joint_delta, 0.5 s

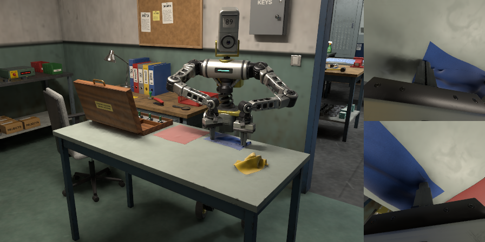R joints 79 9 -104 88 79 -74 40, 399 22 14, 0 0 -100, 67 -74 0, 0. L joints 56 45 -70 97 67 -88 40, 446 218 23, 0 0 -100, -13 -99 0, 2. Torso joints 465. Base. Camera 2089 550 680, -88 -37 -30, -39 92 -1

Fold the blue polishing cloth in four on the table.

R499504500502499502501500 L504490500486500499491503 B500500500
